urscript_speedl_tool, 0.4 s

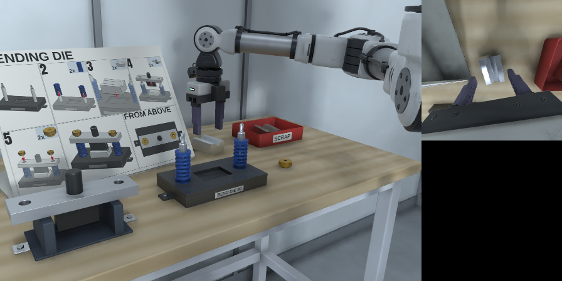R 0 277 971, 1 100 0, 71 -1 70, 68. Base. Camera 1061, 1 31 95, 100 -2 0

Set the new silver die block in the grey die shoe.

speedl(in_tool([0.004, 0.004, 0.071, 0.00, 0.00, -0.01]), a=5)
rq_move(98)
set_base([0.000, 0.000, 0.000])
